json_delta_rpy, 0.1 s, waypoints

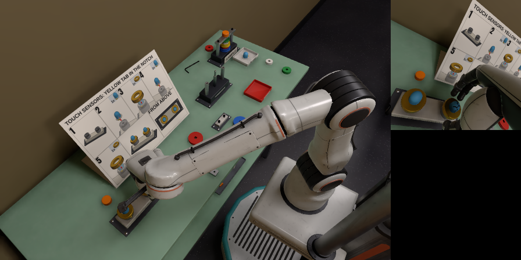R 497 345 922, 0 2 -100, 93 -36 0, 60, tips 22 26 177, 34 107 178, 9 107 178, -14 57 94, -30 55 84. Camera 134 556 1749, 35 -47 -81, -82 -57 -2

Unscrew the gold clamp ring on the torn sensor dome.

{"arm": {"position": {"x": -0.1, "y": 0.0, "z": -1.2}, "rotation": {"roll": -1.1, "pitch": 0.4, "yaw": -18.5}, "thumb": {"thumb_x": 0.1, "thumb_y": 0.3, "thumb_z": 0.0}, "index": {"index_x": 0.0, "index_y": -0.6, "index_z": 0.0}, "middle": {"middle_x": 0.0, "middle_y": 0.1, "middle_z": -0.1}, "ring": {"ring_x": 0.0, "ring_y": 0.0, "ring_z": -0.3}, "little": {"little_x": -0.3, "little_y": -0.2, "little_z": 0.4}}}
